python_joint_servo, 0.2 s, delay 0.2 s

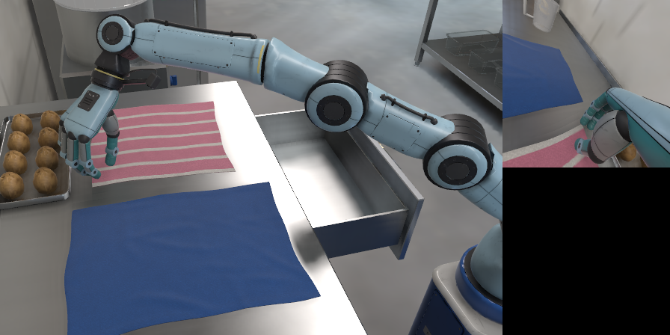R joints -60 54 7 27 35 81 -73, 585 828 891, 0 0 -100, -66 75 0, 26, tips 18 34 148, 25 77 149, 5 78 149, -15 79 145, -33 81 130. Camera -235 748 1509, 75 -22 -63, -27 -96 3
arm.servo_j([-1.049, 0.951, 0.114, 0.471, 0.616, 1.407, -1.279])
arm.gripper.move(0.026)
arm.move_thumb(0.018, 0.034, 0.148)
arm.move_index(0.025, 0.077, 0.149)
arm.move_middle(0.005, 0.078, 0.149)
arm.move_ring(-0.015, 0.079, 0.145)
arm.move_little(-0.033, 0.081, 0.130)

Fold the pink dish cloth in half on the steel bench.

arm.servo_j([-1.050, 0.916, 0.165, 0.520, 0.620, 1.353, -1.325])
arm.move_thumb(0.018, 0.033, 0.148)
arm.move_index(0.025, 0.078, 0.149)
arm.move_ring(-0.015, 0.078, 0.145)
